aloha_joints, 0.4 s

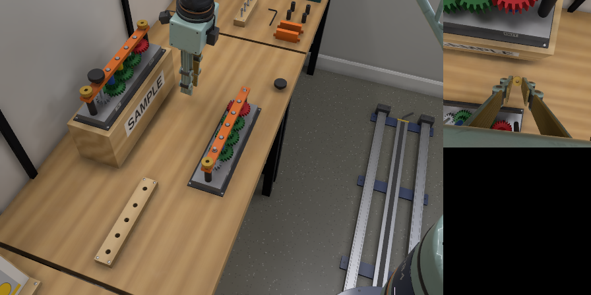R joints 26 46 104 6 24 -31, 771 -340 75, 13 -2 -99, 0 -100 2, 27. Torso joints 155. Camera 379 448 878, 22 -58 -78, -94 -35 0
[0.446, 0.800, 1.810, 0.100, 0.412, -0.537, 0.15, 0.155]

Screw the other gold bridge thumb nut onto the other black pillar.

[0.479, 0.765, 1.834, 0.177, 0.465, -0.999, 0.00, 0.155]
